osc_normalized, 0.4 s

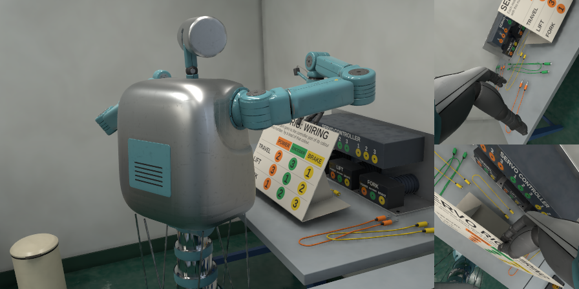R 424 -172 294, -59 36 -72, 62 -38 -69, 0, tips 15 37 124, 21 48 124, 4 51 123. L 438 382 262, 18 17 -97, -68 73 0, 96, tips 15 12 123, 21 -106 124, 4 -106 125. Base. Camera -916 -920 653, 73 63 -26, 63 -77 -7

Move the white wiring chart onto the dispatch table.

[-0.011, 0.009, 0.035, 0.024, 0.032, 0.000, 1.00, 0.000, 0.000, 0.000, 0.000, 0.000, 0.000, 0.000, 0.000, 0.000, 0.000, 0.000, 0.000, 0.000, 0.000, 0.000, -1.00, 0.000, 0.000, 0.000, 0.000, 0.000, 0.000, 0.000, 0.000, 0.000, 0.000, 0.000, 0.000]
